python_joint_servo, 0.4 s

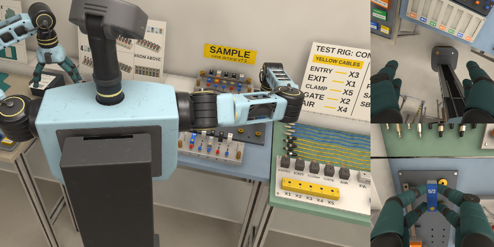R joints 48 79 -60 74 -94 77 13, 429 -567 91, 0 -1 -100, -94 33 -1, 12, tips 19 -14 130, 19 14 130, -19 14 131, -19 -15 130. L joints 104 60 -77 124 -70 106 -23, 362 203 341, 0 0 -100, 0 -100 0, 112, tips 19 66 131, 19 -66 131, -19 -66 131, -19 66 131. Torso joints 796. Base. Camera -620 -89 992, 75 -11 -66, -11 -99 4
right.servo_j([0.836, 1.387, -1.044, 1.292, -1.643, 1.337, 0.219])
right.gripper.move(0.012)
right.move_thumb(0.019, -0.014, 0.130)
right.move_index(0.019, 0.014, 0.130)
right.move_middle(-0.019, 0.014, 0.131)
right.move_ring(-0.019, -0.015, 0.130)
left.servo_j([1.820, 1.052, -1.351, 2.163, -1.214, 1.856, -0.394])
left.gripper.move(0.112)
left.move_thumb(0.019, 0.066, 0.131)
left.move_index(0.019, -0.066, 0.131)
left.move_middle(-0.019, -0.066, 0.131)
left.move_ring(-0.019, 0.066, 0.131)
torso.move(0.796)
base.move(0.000, 0.000, 0.000)

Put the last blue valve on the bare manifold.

right.servo_j([0.827, 1.660, -1.024, 1.782, -1.551, 1.362, -0.155])
right.gripper.move(0.000)
right.move_thumb(0.019, -0.004, 0.126)
right.move_index(0.019, -0.004, 0.122)
right.move_middle(-0.019, -0.004, 0.122)
right.move_ring(-0.019, 0.003, 0.122)
